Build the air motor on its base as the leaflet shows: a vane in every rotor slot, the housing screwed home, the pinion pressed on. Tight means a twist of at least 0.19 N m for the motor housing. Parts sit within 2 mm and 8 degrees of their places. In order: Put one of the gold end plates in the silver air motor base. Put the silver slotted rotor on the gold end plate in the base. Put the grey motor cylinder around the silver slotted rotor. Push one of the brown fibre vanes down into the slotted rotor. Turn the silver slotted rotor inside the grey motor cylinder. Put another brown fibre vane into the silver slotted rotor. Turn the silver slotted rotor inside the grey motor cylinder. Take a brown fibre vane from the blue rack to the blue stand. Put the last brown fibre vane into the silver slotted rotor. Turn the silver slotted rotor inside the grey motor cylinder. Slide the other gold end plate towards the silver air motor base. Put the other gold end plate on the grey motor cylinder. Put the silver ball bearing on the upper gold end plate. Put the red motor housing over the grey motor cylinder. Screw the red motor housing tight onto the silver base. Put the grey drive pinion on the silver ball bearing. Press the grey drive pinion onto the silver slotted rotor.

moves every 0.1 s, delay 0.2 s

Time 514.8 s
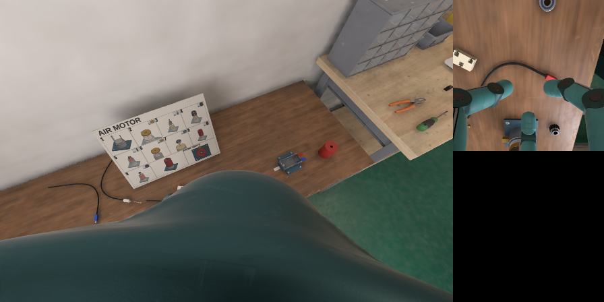C564 R464681273499600499490499400042t500471653i525514653m475514653e522642242

R536513509501519500500
R534514508501518500500
R532515506500517500500
R525518504500513499500
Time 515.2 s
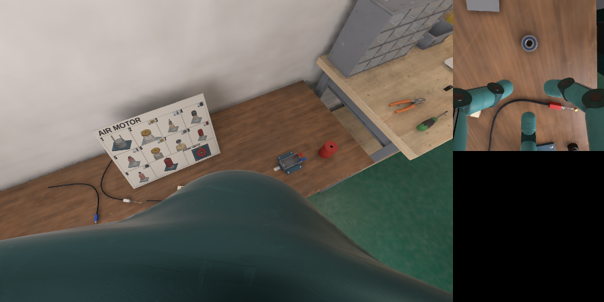C564 R479687277499600500464499407042t500471653i525515653m475514653e531639234

R518519503501510499500
R511516502501506499500
R506511501500503500500
R502505500500501500500
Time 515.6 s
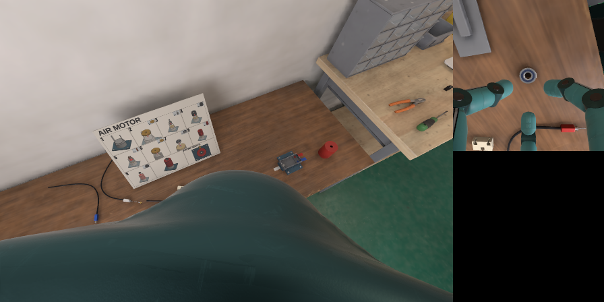C564 R489694279500600500448500415042t500471653i525515653m475514653e533637226

R500502500
hold
hold
R500503500t500503500i498499500m502499500
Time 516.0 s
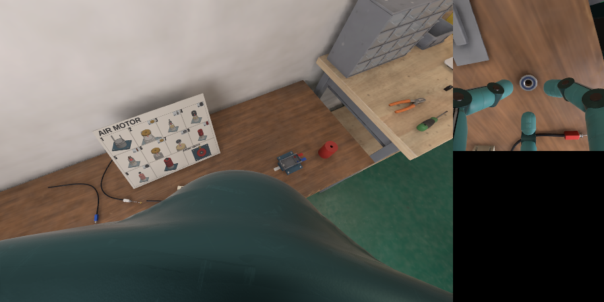C564 R490696279500600500447500415042t500471653i525515653m475514653e533637225

R501506500t500504498i495497498m505497498
R502510500t500503500i498499500m502499500
R502513500t500504499i494497498m505497498
R501513501t500500501i501500501m499500501
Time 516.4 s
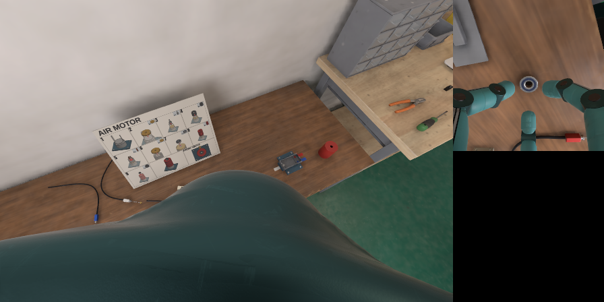C564 R490698279500600500447500415036t500474652i522513652m478513652e533637225

R500512501
R500509500
R500507500
R500504500
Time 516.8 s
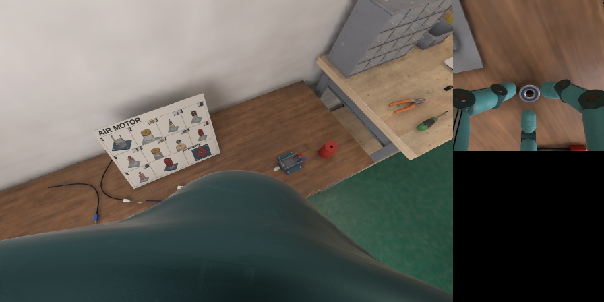C564 R490703279500600499447500415035t500474653i522513653m478513652e533637224

hold
hold
Rt500505500i495497500m505497500
hold
Rt500506500i495497500
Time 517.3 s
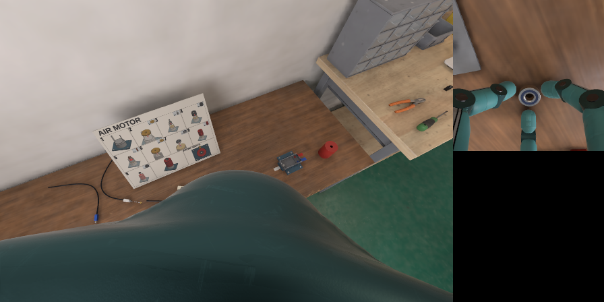C564 R490704279500600500447500415035t500474653i523513653m478513653e533637224

Rt500501499i498499499m501499499
Rt500505498i494497497m506497497
Rm506497498
Rt500503499i496498499m504498499
Rt500503499i496498499m504498499
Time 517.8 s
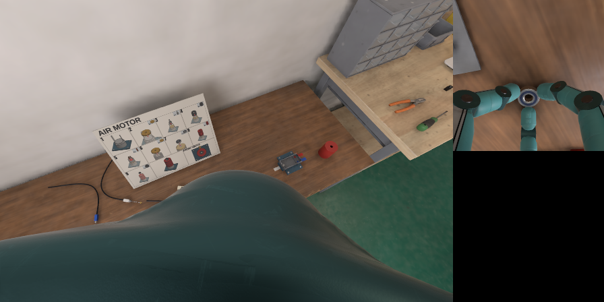C564 R490704279500600500447500415022t500481652i517510652m483510652e533637224

hold
Ri495497498
Rm505497498
R500500500
R500499500t500504499
R500498500
R500497500
R500496500
R500495500t500503499i496498498m504498498
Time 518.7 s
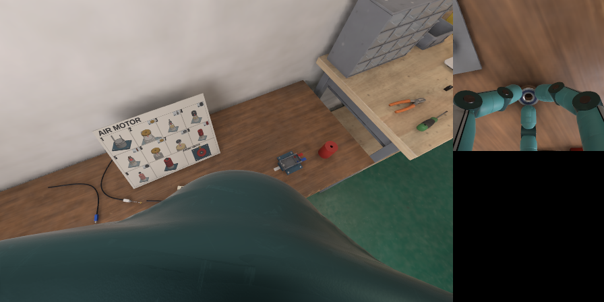C564 R490704279500600500447500415018t500483652i515508651m485508651e533637224

R500494500i497498499m503498499
R500494500t500502499i497498499
R500496500t500496502i505503503m495503503
Rt500496502i505503503m495503503
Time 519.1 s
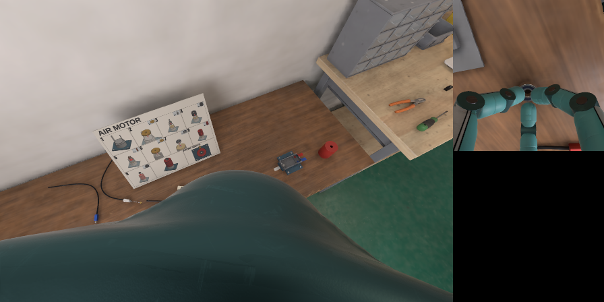C564 R490701279500600500447500415009t500486650i510506650m490506650e533637224

Rt500497502
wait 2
Rt500494500i505503500m495503500
Rt500492500i507504500m493504500
R500499500
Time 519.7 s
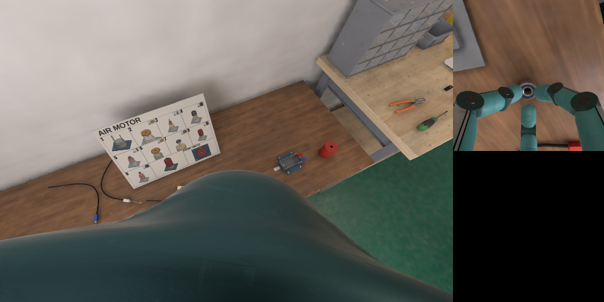C564 R490701279500600500447500415018t500483653i515508652m485509652e533637224

Rt500497500
hold
hold
hold
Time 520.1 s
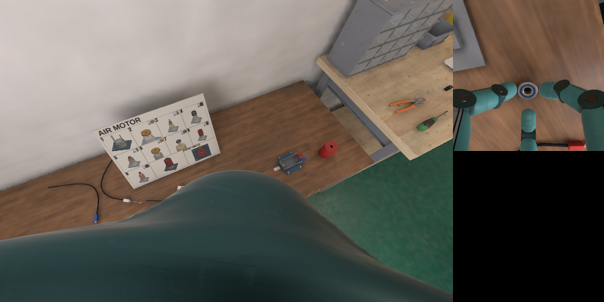C564 R490700279500600500447500415033t500475653i521512652m479512652e533637224

R500501501
R500503501
R500505501
R500506500
R501507500
R500507500
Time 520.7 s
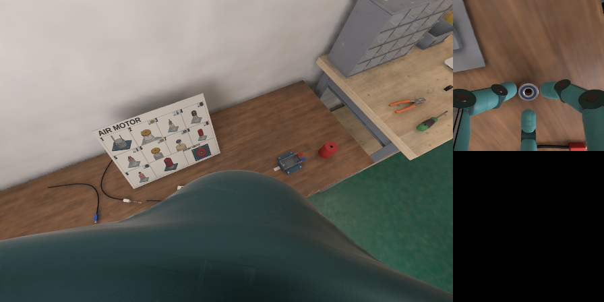C564 R490702279500600500447500415033t500475653i521512652m478512652e533637224

R500505500
hold
hold
hold
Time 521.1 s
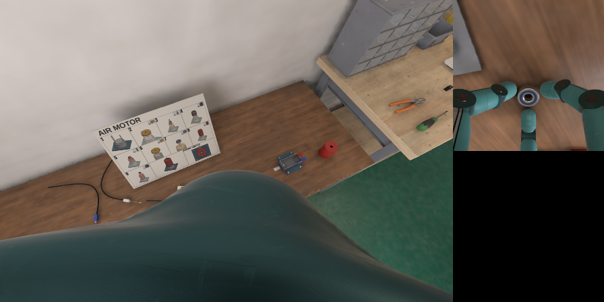C564 R490704279500600500447500415033t500475653i522512652m478512652e532637224

Rt500505500i496498500m504498500
hold
Rt500505500i496498500m504498500
Rt500505500i496498500m504497500
Rt500505500i496498500m504498500
Rt500501499i499499499m501499499
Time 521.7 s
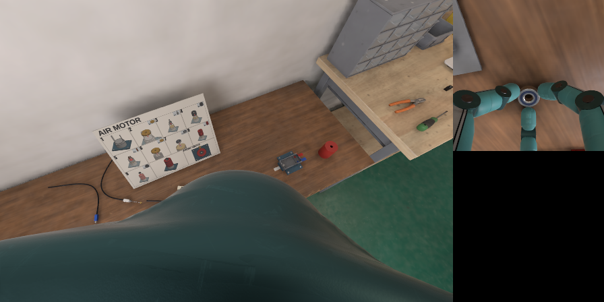C564 R490704279500600500447500415025t500480653i518511652m482511652e532637224

R500501500t500505497i493496496m507496496
Rt500510495i487492493m513493493
Rt500513494i484491491m516491491
hold
hold
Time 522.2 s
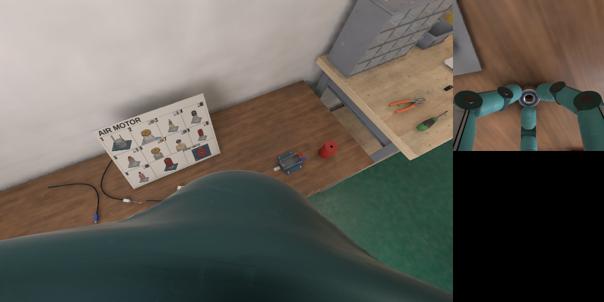C564 R490704279500600500447500415021t500482652i516509652m484509652e532637224

Rt500507497i491495496m508495497
Ri492495496m508495496
Rt500504498i490494496m509495496
Rt500505498i489494495m510494495
Rt500506497i488493494m511494494
R500502500i488493493m512493493
Rt500507496
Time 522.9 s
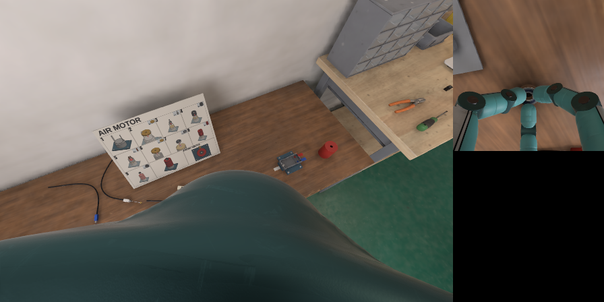C564 R490704279500600500447500415012t500488650i513508650m487507650e532637224

R501501500
R501500500
R501499499
R500498499
R500496500
R500495501
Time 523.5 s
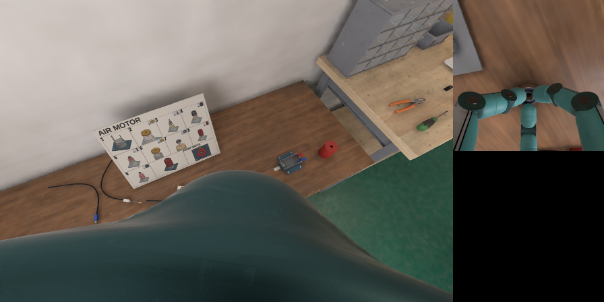C564 R490703279500600500447500415012t500488650i513508650m487507650e533637224

R500495500
R500495500
R500494500
hold
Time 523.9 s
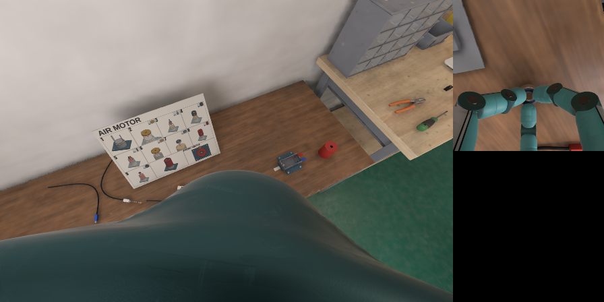C564 R490701279500600500447500415012t500488650i513508650m487507650e533637224

R500498500
hold
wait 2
R499497500
R498493499500498500500
